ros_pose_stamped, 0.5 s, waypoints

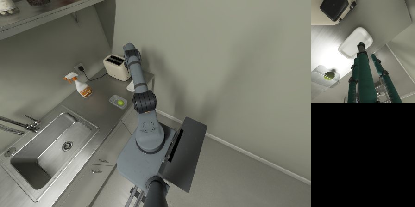R 515 -483 103, 0 0 -100, 0 -100 0, 57. Base. Camera -27 108 847, 25 -47 -84, -88 -47 0
pose: {position: {x: 0.5147, y: -0.4826, z: 0.1030}, orientation: {x: 1.000, y: -0.001, z: -0.001, w: 0.001}}
gripper: {position: 0.0573}
base: {forward: 0.0000, left: 0.0000, turn_left: 0.000}

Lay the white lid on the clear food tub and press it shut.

pose: {position: {x: 0.5294, y: -0.4505, z: 0.0895}, orientation: {x: 1.000, y: 0.006, z: -0.001, w: 0.000}}
gripper: {position: 0.1020}
base: {forward: 0.0000, left: -0.0002, turn_left: 0.000}
